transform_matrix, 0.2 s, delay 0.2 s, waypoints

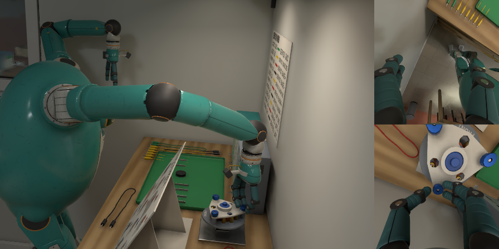R 508 -462 99, 0 0 -100, -7 100 0, 22, tips 0 -19 146, 12 19 146, -12 19 146. L 253 375 298, 0 0 -100, 0 -100 0, 126, tips 0 75 145, 12 -74 147, -12 -74 147. Base. Camera -51 -1385 691, 34 89 -31, 94 -34 7
right matrix: -0.998 -0.070 0.001 0.508 -0.070 0.998 0.004 -0.462 -0.001 0.004 -1.000 0.099; gripper: 0.022; thumb: 0.000 -0.019 0.146; index: 0.012 0.019 0.146; middle: -0.012 0.019 0.146
left matrix: 1.000 0.000 0.002 0.253 0.000 -1.000 0.003 0.375 0.002 -0.003 -1.000 0.298; gripper: 0.126; thumb: 0.000 0.075 0.145; index: 0.012 -0.074 0.147; middle: -0.012 -0.074 0.147
base: 0.000 0.000 0.000

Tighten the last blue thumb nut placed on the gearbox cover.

right matrix: -0.602 -0.798 -0.003 0.510 -0.798 0.602 0.004 -0.460 -0.001 0.005 -1.000 0.099; gripper: 0.023; thumb: 0.000 -0.021 0.146; index: 0.012 0.020 0.146
left matrix: 1.000 0.000 -0.002 0.253 0.000 -1.000 -0.001 0.376 -0.002 0.001 -1.000 0.299
